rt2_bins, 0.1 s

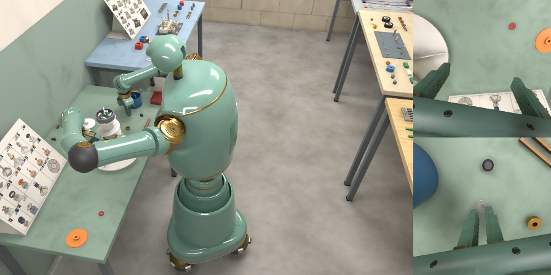R 489 -285 754, 0 0 -100, -71 70 0, 12. L 449 250 956, 0 0 -100, 25 97 0, 99. Base. Camera -220 1119 1992, 13 -72 -69, -98 -19 0

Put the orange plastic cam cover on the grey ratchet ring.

0 128 128 128 128 128 128 227 127 142 121 128 128 128 26 128 128 128
